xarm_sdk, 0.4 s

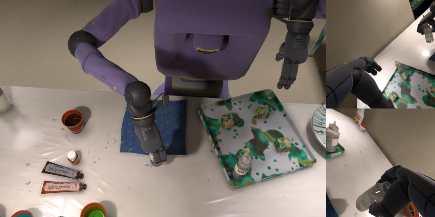R 669 -158 146, 0 0 -100, 92 39 0, 35, tips 16 10 105, 26 61 107, 7 61 107. L 471 188 321, 0 0 -100, -100 0 0, 83, tips 17 11 104, 26 -92 107, 7 -92 107. Camera 1052 -110 949, -56 -4 -83, -7 100 0
right.set_servo_cartesian([668.9, -158.1, 145.6, -180.0, 0.0, 113.1])
right.set_gripper_position(362)
right.move_thumb(15.8, 9.9, 105.5)
right.move_index(26.3, 60.6, 106.8)
right.move_middle(7.2, 60.6, 106.8)
left.set_servo_cartesian([471.1, 188.5, 321.2, 179.9, 0.0, -90.0])
left.set_gripper_position(850)
left.move_thumb(16.8, 10.8, 104.2)
left.move_index(26.3, -91.8, 106.5)
left.move_middle(7.2, -91.8, 106.5)

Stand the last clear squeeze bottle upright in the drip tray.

right.set_servo_cartesian([627.0, -75.6, 155.8, -179.9, -0.1, 118.0])
right.set_gripper_position(210)
right.move_thumb(18.3, 20.7, 104.5)
right.move_index(26.3, 53.5, 104.9)
right.move_middle(7.2, 56.5, 105.8)
left.set_servo_cartesian([471.2, 188.6, 321.0, 179.9, 0.0, -90.0])
